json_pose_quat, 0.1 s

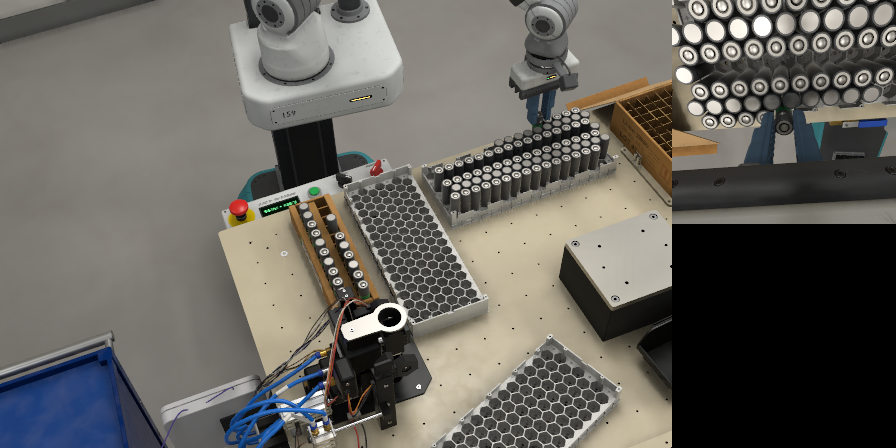R 428 400 91, 0 0 -100, 14 -99 0, 17. Camera 1484 -107 1144, -65 6 -76, 21 97 -9
{"arm": {"position": [0.428, 0.400, 0.091], "rotation": [0.001, -0.998, -0.069, 0.000], "gripper": 0.017}}

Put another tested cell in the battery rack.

{"arm": {"position": [0.428, 0.401, 0.088], "gripper": 0.011}}
